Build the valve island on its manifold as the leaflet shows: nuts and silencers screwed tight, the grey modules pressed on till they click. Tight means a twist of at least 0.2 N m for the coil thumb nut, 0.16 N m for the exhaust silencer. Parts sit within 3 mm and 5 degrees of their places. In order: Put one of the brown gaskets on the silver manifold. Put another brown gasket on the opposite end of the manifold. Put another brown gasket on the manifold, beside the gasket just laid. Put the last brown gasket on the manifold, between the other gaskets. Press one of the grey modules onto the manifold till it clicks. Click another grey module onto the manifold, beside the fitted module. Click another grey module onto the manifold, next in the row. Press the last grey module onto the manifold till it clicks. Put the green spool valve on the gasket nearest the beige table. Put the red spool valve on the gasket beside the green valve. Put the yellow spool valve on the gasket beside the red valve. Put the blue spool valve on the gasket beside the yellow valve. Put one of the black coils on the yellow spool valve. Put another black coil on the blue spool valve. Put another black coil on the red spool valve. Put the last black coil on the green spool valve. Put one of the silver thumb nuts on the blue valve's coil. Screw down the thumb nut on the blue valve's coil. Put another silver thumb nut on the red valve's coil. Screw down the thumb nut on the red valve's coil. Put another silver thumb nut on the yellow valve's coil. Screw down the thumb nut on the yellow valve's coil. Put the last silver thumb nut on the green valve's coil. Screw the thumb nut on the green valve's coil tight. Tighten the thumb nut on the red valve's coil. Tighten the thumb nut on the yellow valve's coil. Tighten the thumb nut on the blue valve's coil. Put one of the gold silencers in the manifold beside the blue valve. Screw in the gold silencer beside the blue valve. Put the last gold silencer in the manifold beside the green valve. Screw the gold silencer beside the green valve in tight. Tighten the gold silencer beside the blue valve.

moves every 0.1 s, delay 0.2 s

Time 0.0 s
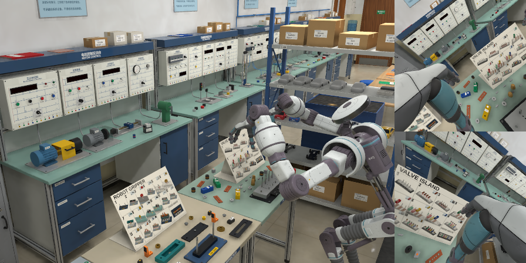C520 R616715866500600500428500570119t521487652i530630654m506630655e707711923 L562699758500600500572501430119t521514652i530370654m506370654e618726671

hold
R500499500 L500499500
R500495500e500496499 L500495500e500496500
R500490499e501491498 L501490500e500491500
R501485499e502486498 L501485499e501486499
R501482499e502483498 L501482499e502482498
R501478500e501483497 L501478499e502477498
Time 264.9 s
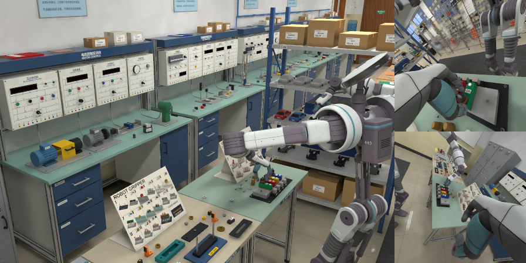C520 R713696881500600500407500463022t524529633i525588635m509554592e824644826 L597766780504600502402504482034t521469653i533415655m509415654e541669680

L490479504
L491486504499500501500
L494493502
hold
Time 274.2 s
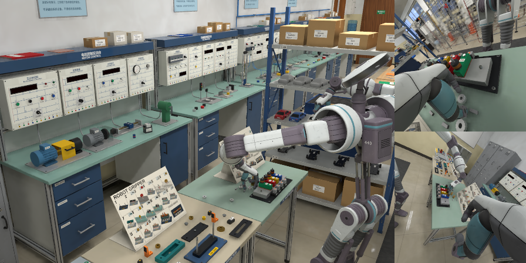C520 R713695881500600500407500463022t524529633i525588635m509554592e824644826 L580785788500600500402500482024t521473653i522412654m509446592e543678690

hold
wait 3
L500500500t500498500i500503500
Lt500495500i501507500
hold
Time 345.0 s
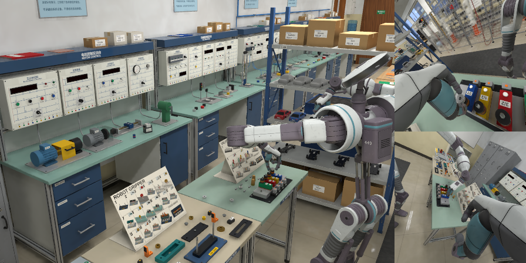C520 R713696881500600500407500463022t524529633i525588635m509554592e824644826 L620763812500600500402500482016t521467653i523416655m508446593e548673716

Lt500501500i500506500
Lt500499500i500502500
Lt501494499i501506498m500500499
Lt501488497i501510497m500501496
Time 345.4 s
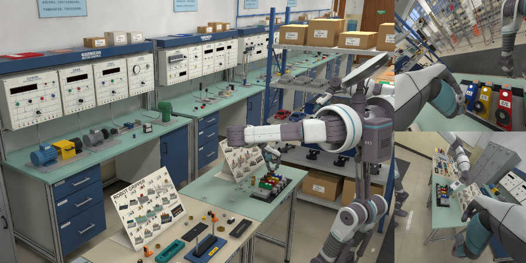C520 R713696881500600500407500463022t524529633i525588635m509554592e824644826 L620763812500600500402500482011t521466653i523422656m508446593e548673716

Lt501485496i502512496
Lm500500496
Li502513496m501500496
Lm501500496
Lm500500496
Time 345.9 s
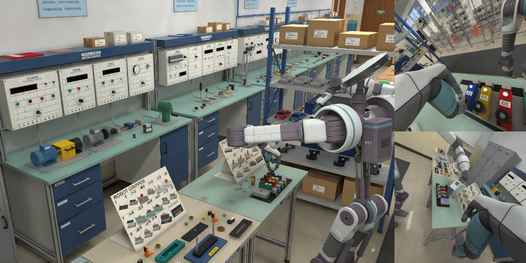C520 R713696881500600500407500463022t524529633i525588635m509554592e824644826 L620763812500600500402500482008t521463653i524423655m508446589e548673716

hold
Lm500500496
hold
Lm500500496
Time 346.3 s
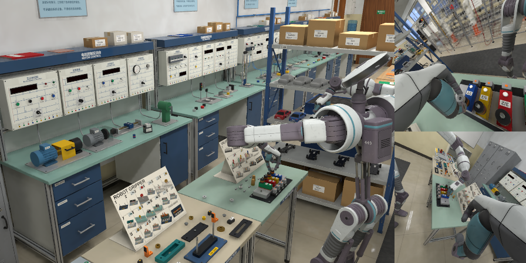C520 R713696881500600500407500463022t524529633i525588635m509554592e824644826 L620763812500600500402500482009t521463653i524423655m509446584e548673716

hold
Lm500499498
hold
hold
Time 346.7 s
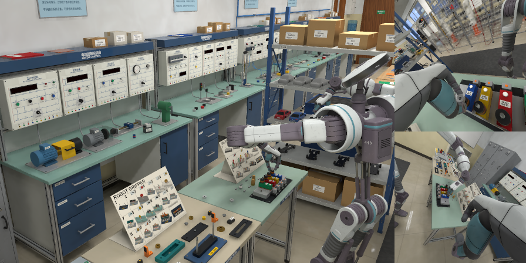C520 R713696881500600500407500463022t524529633i525588635m509554592e824644826 L620763812500600500402500482009t521463653i524423655m509446579e548673716

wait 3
Lt501493498i501506498m500500502
Lt500504500i500496500m500500503
Lt500505500i500495500m500500503
Lm500500503
Lm500500503
hold
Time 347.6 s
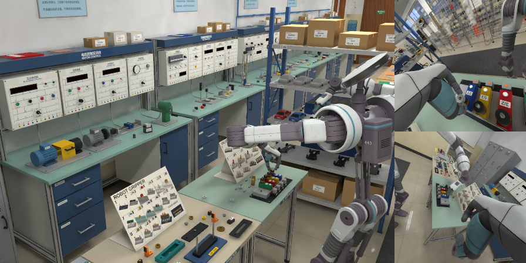C520 R713696881500600500407500463022t524529633i525588635m509554592e824644826 L620763812500600500402500482015t521467653i524419655m509445582e548673716

Lt500499500i500502500m500500502
Lt501493499i501507499
Lt501486498i501514498m500500502
Lt502483497i502516497
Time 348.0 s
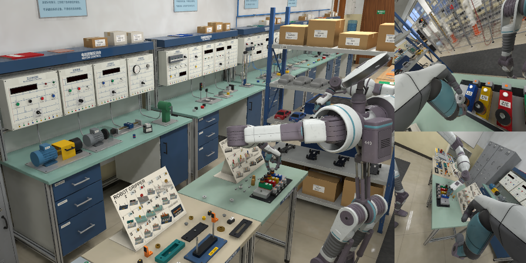C520 R713696881500600500407500463022t524529633i525588635m509554592e824644826 L620763812500600500402500482015t521468653i524419655m509445585e548673716

Lt498484497i503516496
Lt497484496
Lt497484496i504516495
Lt496483496i504516495
Lt496482496i505517495m500500501
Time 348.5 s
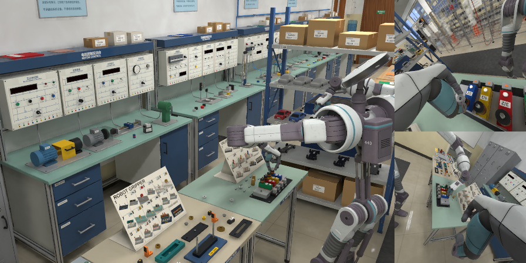C520 R713696881500600500407500463022t524529633i525588635m509554592e824644826 L620763812500600500402500482009t521464653i525423655m509445586e548673716

Lt495481496
Lt496480497i503517495
Lt496480497i501517495
Lt497479496i500517495
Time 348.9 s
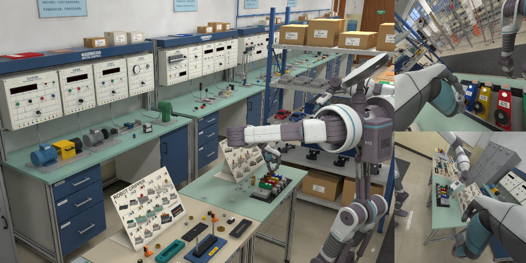C520 R713695881500600500407500463022t524529633i525588635m509554592e824644826 L620763811500600500402500482006t518462654i531426655m509445587e548672715

Lt489494498i503501500
Lt488497498i505497500
Lt490498498
Lt499503499i500494500
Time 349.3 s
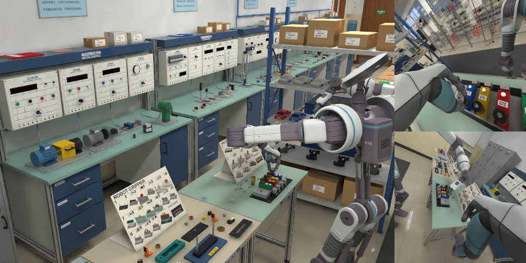C520 R713695881500600500407500463022t524529633i525588635m509554592e824644826 L619763811499600500402499482001t512460655i537432655m509445587e548672715

L500500500t508508499i493492500
Lt514509500i486491500
Lt515507500i486494500
Lt510500500i491501500
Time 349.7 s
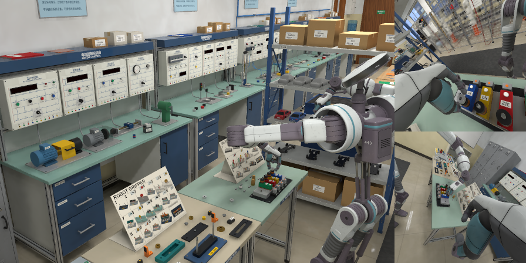C520 R714696882500600500407500463022t524529633i525588635m509554592e824644826 L620763812500600500402500482006t506461653i538425655m509445587e548673716

Lt505491498i497510498
Lt503484497i501516497
Lt499484496i502516496
Li503515496
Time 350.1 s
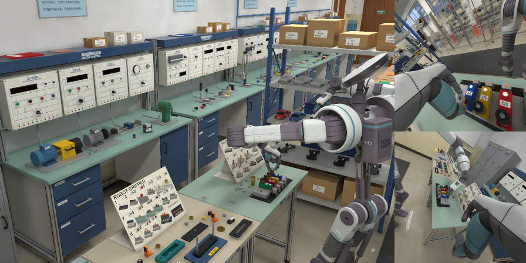C520 R713696881500600500407500463022t524529633i525588635m509554592e824644826 L620763812500600500402500482011t521465653i524422654m509445587e548673716

Lt498484496
Lt497483496i504516495
Lt497482496i505516495
Lt496481497i505517495
Lt496480497i504518495
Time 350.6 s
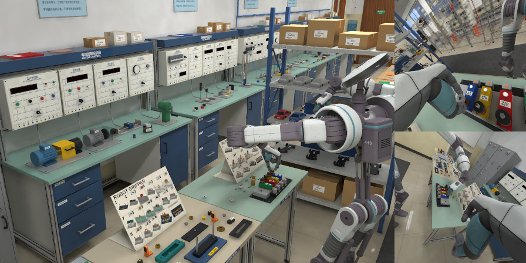C520 R713695881500600500407500463022t524529633i525588635m509554592e824644826 L620763812500600500402500482009t520463653i526423655m509445587e548673716

Lt496479496i502518495
Lt497479496
Lt500484497i499512496
Lt496489498i500506498
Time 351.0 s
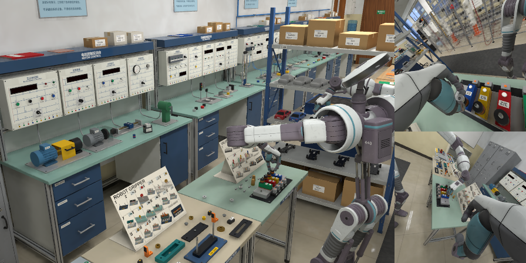C520 R713695881500600500407500463022t524529633i525588635m509554592e824644826 L619763811499600500402499482002t515461655i536431655m509445587e548672715

Lt490495498i503499500
Lt487498498i504496501
Lt494501498i501494500
Lt505507499i495491500
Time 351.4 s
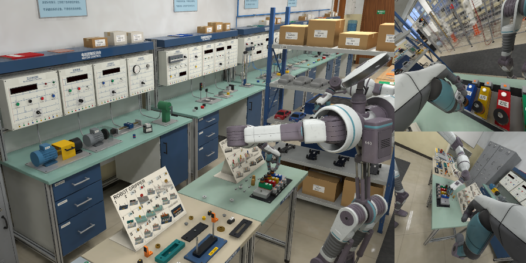C520 R713696881500600500407500463022t524529633i525588635m509554592e824644826 L619763811499600500402499482001t510460655i539432654m509445587e548672715

Lt513509500i487491500
Lt515508500i485493500
Lt498499500i501501500
Lt503500500i498498500m500501504
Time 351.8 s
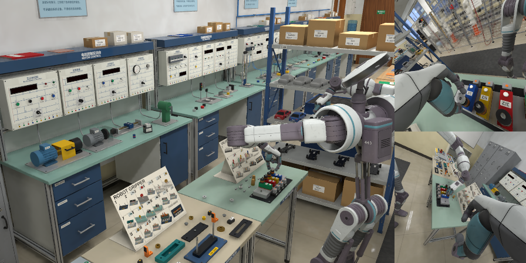C520 R714696881500600500407500463022t524529633i525588635m509554592e824644826 L620763812500600500402500482010t510464653i534422655m509445587e548673716

Lt505500500i496497500m499501506
Lt508502500
Lt504500500i496500500
Lt501503500i498497500
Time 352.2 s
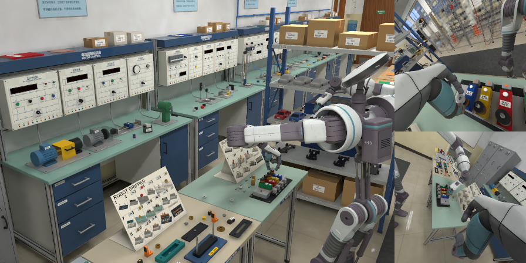C520 R713696881500600500407500463022t524529633i525588635m509554592e824644826 L620763812500600500402500482013t517466653i527418655m509446591e548673716

Lt500504500i498497500
Li499497500
hold
hold
